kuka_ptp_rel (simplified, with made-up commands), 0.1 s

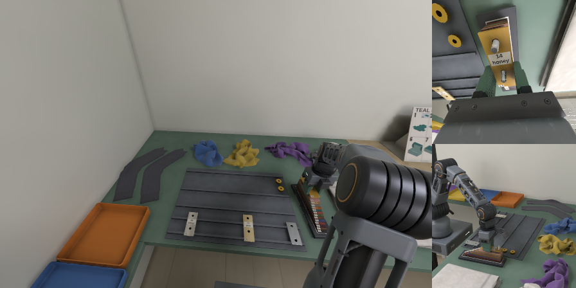R joints 21 23 99 0 58 -26, 490 -167 87, 0 0 -100, 9 -100 0, 35. Torso joints 405. Base. Camera 27 176 628, 80 9 -60, 11 -99 0

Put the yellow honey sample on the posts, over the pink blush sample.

PTP_REL {A1 0.06, A2 0.22, A3 0.02, A4 0.00, A5 -0.24, A6 -0.06}
GRIP(28.2)
